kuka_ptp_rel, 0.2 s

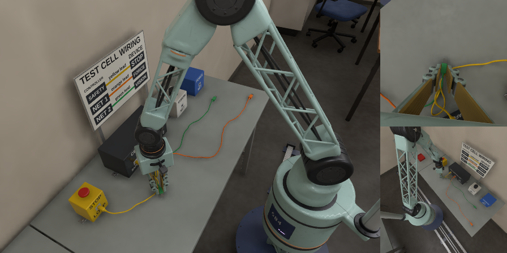R joints 36 31 128 1 21 -117, 502 -342 28, 1 0 -100, 98 -17 0, 16. Torso joints 5. Base. Camera 704 252 977, -37 -61 -70, -85 53 -2

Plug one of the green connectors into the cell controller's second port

PTP_REL {A1 0.06, A2 -0.10, A3 0.23, A4 0.31, A5 -0.46, A6 -0.34}
GRIP(7.9)
